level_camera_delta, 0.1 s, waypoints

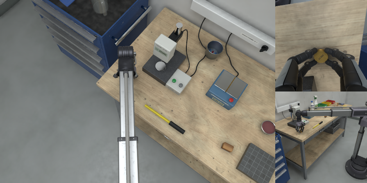R -51 1178 547, 0 100 0, -73 0 68, 17, tips 19 -17 145, 18 16 145, -18 19 145, -18 -19 145. Camera 2097, 0 93 36, 100 0 0

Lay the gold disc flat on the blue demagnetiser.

R500467499501499500486t500504498i500494498m500491497r500509497
